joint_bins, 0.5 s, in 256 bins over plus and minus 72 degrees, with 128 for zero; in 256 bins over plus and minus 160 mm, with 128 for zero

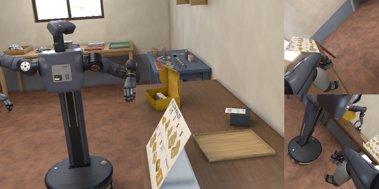R joints 23 114 -43 125 -40 63 80, 269 -359 916, 1 0 -100, -17 99 0, 42, tips 15 18 124, 21 75 126, 4 75 125, -12 75 121, -28 78 109. L joints -38 52 59 134 79 -83 -4, 327 421 933, 1 1 -100, -97 26 0, 47, tips 15 -16 125, 21 -77 125, 4 -78 125, -13 -78 122, -27 -80 109. Torso joints 632. Base. Camera 2069 335 1517, -95 9 -31, 12 99 -6

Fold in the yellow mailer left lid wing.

129 129 127 129 128 128 127 111 128 128 128 128 128 128 128 128 128 128 128 128 128 128 128 128 127 129 128 128 128 128 125 128 128 128 128 128 128 128 128 128 128 128 128 128 128 128 128 136 128 134
